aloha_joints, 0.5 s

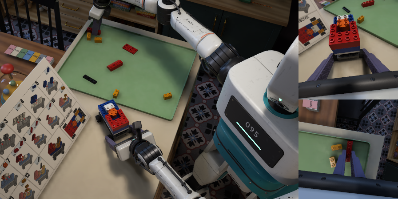R joints -37 83 35 33 -89 73 -12, 209 -863 23, 13 -16 -98, -76 -65 0, 15. L joints 75 -12 -102 72 85 -27 -8, 372 -330 20, -1 -77 -64, -100 1 0, 89. Torso joints 352. Base. Camera 658 230 1110, -34 -48 -81, -85 52 5
[1.315, -0.210, -1.783, 1.257, 1.486, -0.480, -0.141, 0.70, -0.640, 1.451, 0.611, 0.575, -1.558, 1.266, -0.204, 0.12, 0.352, 0.000, 0.000, 0.000]

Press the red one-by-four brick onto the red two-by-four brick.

[1.318, -0.209, -1.783, 1.260, 1.485, -0.480, -0.138, 0.62, -0.705, 1.276, 1.107, 0.981, -1.975, 1.542, 0.004, 0.00, 0.351, 0.000, 0.000, 0.000]
